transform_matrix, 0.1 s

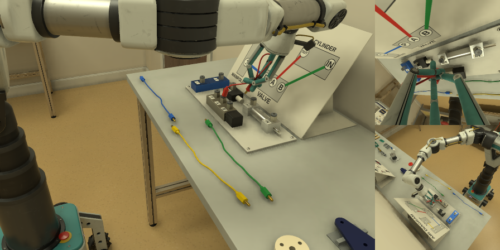R 683 -188 89, -7 37 -92, -82 -55 -16, 33, tips 0 18 191, -31 0 186, 9 -18 191. Base. Camera 162 -897 494, 35 78 -52, 91 -41 0
matrix: 0.570 -0.819 -0.073 0.683 -0.746 -0.552 0.373 -0.188 -0.345 -0.158 -0.925 0.089; gripper: 0.033; thumb: 0.000 0.018 0.191; index: -0.031 0.000 0.186; middle: 0.009 -0.018 0.191
base: 0.000 0.000 0.000

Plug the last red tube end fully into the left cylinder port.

matrix: 0.560 -0.826 -0.069 0.689 -0.752 -0.541 0.376 -0.192 -0.348 -0.159 -0.924 0.092; gripper: 0.047; thumb: 0.000 0.023 0.188; index: -0.028 -0.016 0.184; middle: 0.029 -0.017 0.183
